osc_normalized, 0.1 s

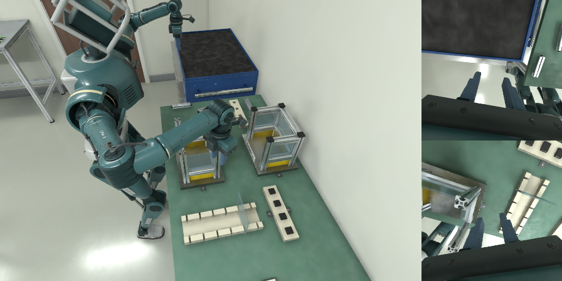R 454 -336 221, -1 0 -100, 62 -78 -1, 32. L 312 467 261, 1 2 -100, -2 -100 -2, 43. Base. Camera 382 -852 857, 6 69 -73, 100 -8 0

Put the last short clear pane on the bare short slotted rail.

[0.033, -0.047, -0.034, -0.006, 0.002, 0.112, 0.42, 0.000, 0.000, 0.000, 0.000, 0.000, 0.000, 0.22, 0.000, 0.000, 0.000]
